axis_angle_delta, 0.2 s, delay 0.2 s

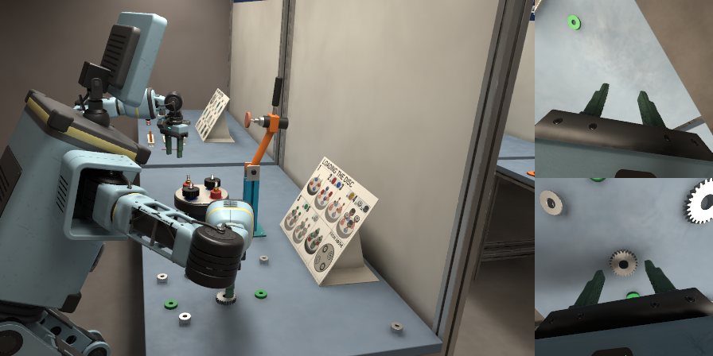R 347 -319 46, 0 0 -100, 32 95 0, 71. L 526 423 193, 0 0 -100, -30 95 0, 52. Base. Camera -208 -1250 719, 55 77 -32, 82 -56 6

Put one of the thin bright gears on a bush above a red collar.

right position: -0.2 0.1 -2.6; gripper: 6.8
left position: 0.0 0.0 0.0
